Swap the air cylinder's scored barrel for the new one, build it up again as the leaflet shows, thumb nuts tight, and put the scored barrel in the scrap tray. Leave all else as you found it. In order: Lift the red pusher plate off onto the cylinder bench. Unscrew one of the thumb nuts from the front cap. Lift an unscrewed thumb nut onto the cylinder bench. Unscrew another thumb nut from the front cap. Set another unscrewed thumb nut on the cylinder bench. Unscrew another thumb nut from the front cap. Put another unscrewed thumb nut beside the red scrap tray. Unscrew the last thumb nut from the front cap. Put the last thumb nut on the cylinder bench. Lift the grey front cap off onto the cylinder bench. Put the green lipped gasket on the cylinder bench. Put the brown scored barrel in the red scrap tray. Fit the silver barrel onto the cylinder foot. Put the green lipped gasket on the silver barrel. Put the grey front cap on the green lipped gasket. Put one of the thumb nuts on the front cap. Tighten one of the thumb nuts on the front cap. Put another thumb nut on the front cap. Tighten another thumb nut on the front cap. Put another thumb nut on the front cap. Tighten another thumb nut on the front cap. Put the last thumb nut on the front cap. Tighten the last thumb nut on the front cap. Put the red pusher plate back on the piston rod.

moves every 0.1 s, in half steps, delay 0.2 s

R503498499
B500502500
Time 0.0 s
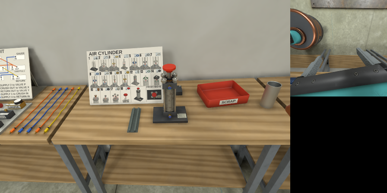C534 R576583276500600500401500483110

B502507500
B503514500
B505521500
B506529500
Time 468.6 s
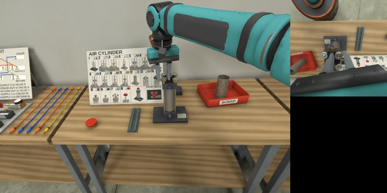C534 R512581398501600500401501483029

R499498497502544501496
R499498497502588501490
R497498498500626500500
R497496498500642500500
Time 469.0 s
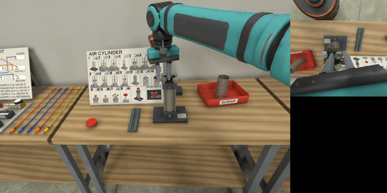C534 R512581398500600500400500492024

R496496500499648502500
R496496500500650500492
R495496501500650500500
R496496502500650500500
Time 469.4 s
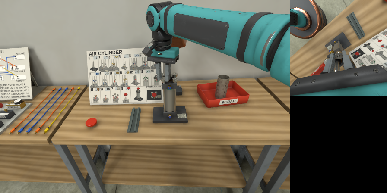C534 R511582398500600500423500564024

R496496502499650502500
R495496504499640502507
R496496502499566502500
R498496499500476500510
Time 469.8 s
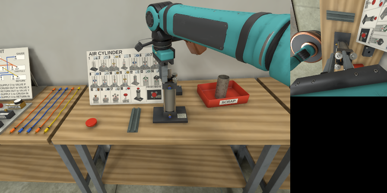C534 R511582398500600500496500600024

R499496497502402501505
R501498494502366501500
R504498493502354501500
R504498493500352500500
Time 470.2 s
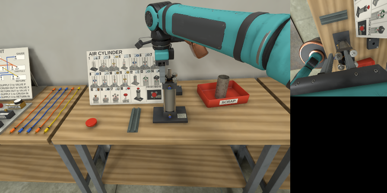C534 R510581398500600500487500599028

R506498494500350500500
R506498494500352500500
R507498497502352501500
R507498497502360501497
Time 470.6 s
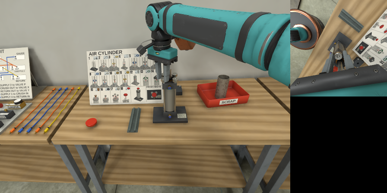C534 R511581398500600499418501557028

R504498498502428501500
R501498498502516501493
R498498499502592501500
R496498500500630500500
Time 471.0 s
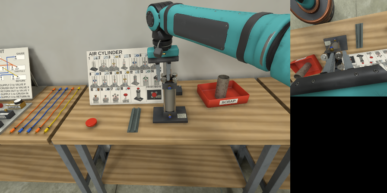C534 R512581398500600500400500497024

R496498500500644500500
R495498501500650500494
R496498502500652500500
R496498502499652502500
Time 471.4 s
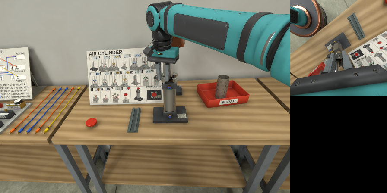C534 R511581398500600500420500561022

R498498503500650500500
R497496505500648500490
R498496503500584500500
R497496501500494500510
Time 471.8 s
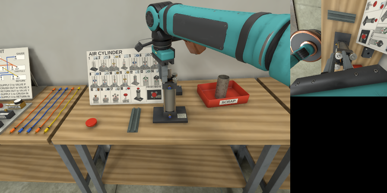C534 R511582398501600500492500600022

R497496498501414503506
R498498496501370503500
R502498492502356501500
R506498494502352501500
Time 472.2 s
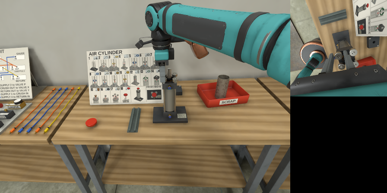C534 R510581399500600500491500600029

R506498494502350501500
R508498495500350500500
R507498497502352501500
R507498497502356501497
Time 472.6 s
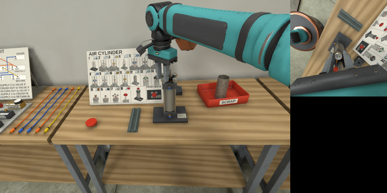C534 R511582398500600500421500561028

R504498498502412501500
R501498498502498501500
R498498499500578500493
R497498498500624500500
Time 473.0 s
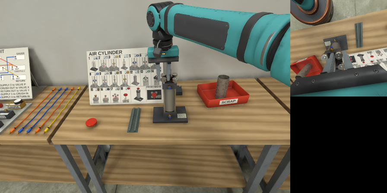C534 R512582398500600500400500497025

R496498500500644500500
R496496500500650500500
R495496501500650500492
R496496502500650500500
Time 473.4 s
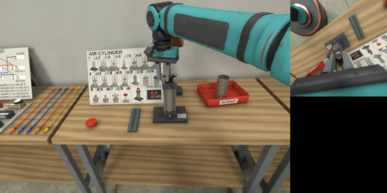C534 R511582398500600500418500557024

R496496502500650500500
R497496505500650500500
R498496503500600500507
R497496501499512502500
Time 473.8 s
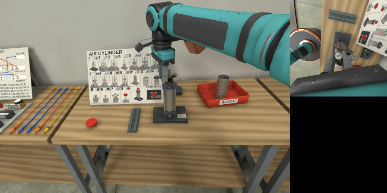C534 R511582398500600500488500599024

R497496498501428503510
R498496496501378503505
R501498494502358501500
R504498493502352501500
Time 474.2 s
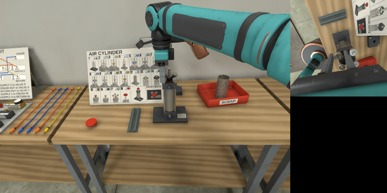C534 R511582399500600500494500600034

R506498494502350501500
R506498494502350501500
R508498495502352501500
R507498497502354501500
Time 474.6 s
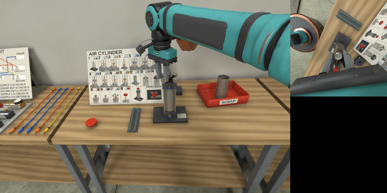C534 R511581398500600500423500564029

R505498499500396500496
R501498498500482500500
R499498497500564500493
R497498498502618501500
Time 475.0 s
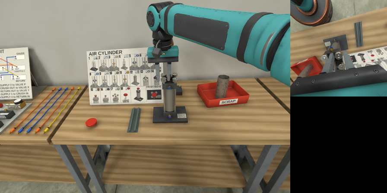C534 R512582398500600500400500497025

R496498500500640500500
R496498500500648500500
R496498502500650500494
R496498502500652500500
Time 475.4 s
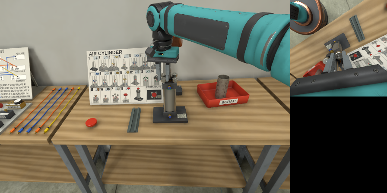C534 R511582398500600500416500554023

R496496502500650500500
R497496505500650500500
R498496503500616500490
R497496501500530500500
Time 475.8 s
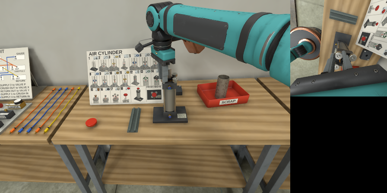C534 R511582398500600500484500599022

R498496499500444500510
R498496496499384502506
R499498495499360502500
R502498492502352501500
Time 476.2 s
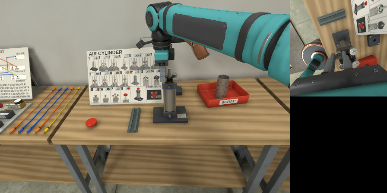C534 R511582398501600500498500600031

R506498494502352501500
R506498494502350501500
R507498497502352501500
R507498497502354501500
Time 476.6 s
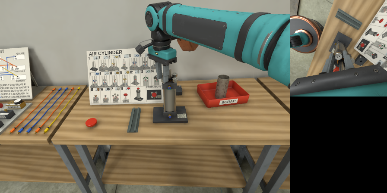C534 R511582398500600500426500567028

R507496497502370501500
R504498498500410500500
hold
hold
